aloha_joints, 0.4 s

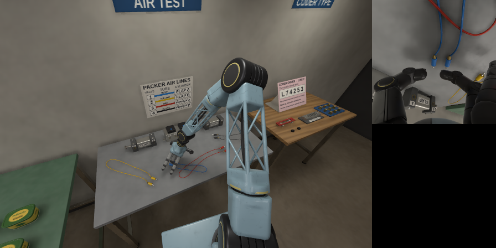R joints 23 46 30 121 -32 8 -119, 657 105 53, 19 29 -94, -84 54 0, 28, tips 0 -28 158, 30 125 157, 0 23 160, -30 125 157. Torso joints 605. Base. Camera 22 182 915, 73 -19 -65, -26 -97 0
[0.393, 0.811, 0.526, 2.104, -0.553, 0.134, -2.074, 0.18, 0.000, -0.028, 0.158, 0.030, 0.125, 0.157, 0.000, 0.023, 0.160, -0.030, 0.125, 0.157, 0.605, 0.000, 0.000, 0.000]

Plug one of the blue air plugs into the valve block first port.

[0.393, 0.812, 0.526, 2.103, -0.553, 0.134, -2.074, 0.16, 0.000, -0.026, 0.157, 0.030, 0.124, 0.157, 0.000, 0.022, 0.160, -0.030, 0.125, 0.157, 0.605, 0.000, 0.000, 0.000]
